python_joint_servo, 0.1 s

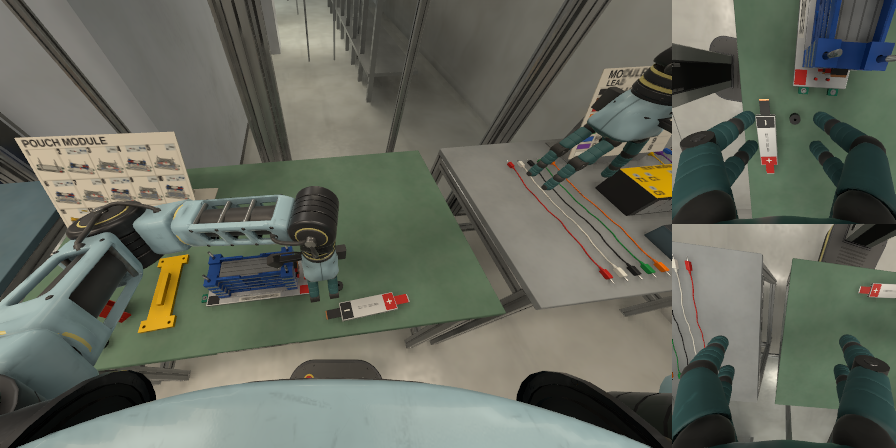R joints 90 73 -65 90 -90 115 92, 449 -441 340, 0 0 -100, -25 97 0, 112, tips 19 -66 131, 19 66 131, -19 66 131, -19 -66 131. L joints 67 26 -81 124 -108 101 104, 316 31 148, -1 1 -100, 99 17 0, 60, tips 18 38 131, 19 -38 131, -19 -38 131, -19 38 131. Torso joints 782. Base. Head 0 54. Camera 126 -2 622, 58 0 -81, 0 -100 0
right.servo_j([1.576, 1.276, -1.136, 1.568, -1.575, 2.007, 1.611])
right.gripper.move(0.112)
right.move_thumb(0.019, -0.066, 0.131)
right.move_index(0.019, 0.066, 0.131)
right.move_middle(-0.019, 0.066, 0.131)
right.move_ring(-0.019, -0.066, 0.131)
left.servo_j([1.171, 0.459, -1.408, 2.161, -1.879, 1.756, 1.817])
left.gripper.move(0.060)
left.move_thumb(0.018, 0.038, 0.131)
left.move_index(0.019, -0.038, 0.131)
left.move_middle(-0.019, -0.038, 0.131)
left.move_ring(-0.019, 0.038, 0.131)
torso.move(0.782)
base.move(0.000, 0.000, 0.000)
head.move(0.002, 0.950)

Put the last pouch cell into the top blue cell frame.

right.servo_j([1.576, 1.276, -1.136, 1.568, -1.574, 2.007, 1.611])
left.servo_j([1.137, 0.334, -1.474, 2.077, -1.962, 1.720, 1.872])
left.move_middle(-0.019, -0.039, 0.131)
left.move_ring(-0.019, 0.039, 0.131)
